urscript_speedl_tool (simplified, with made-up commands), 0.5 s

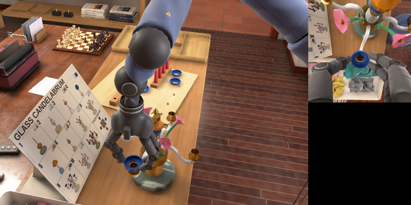R -40 659 618, 1 100 1, 97 0 -23, 46, tips 0 -35 177, 15 34 178, -15 34 178. Base. Camera 861, 2 59 80, 100 -3 0

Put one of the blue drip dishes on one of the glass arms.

speedl(in_tool([0.000, -0.001, 0.024, 0.00, 0.00, 0.00]), a=5)
rq_move(202)
set_thumb([0.000, 0.000, 0.000])
set_index([0.000, 0.000, 0.000])
set_middle([0.000, 0.000, 0.000])
set_base([0.000, 0.000, 0.000])
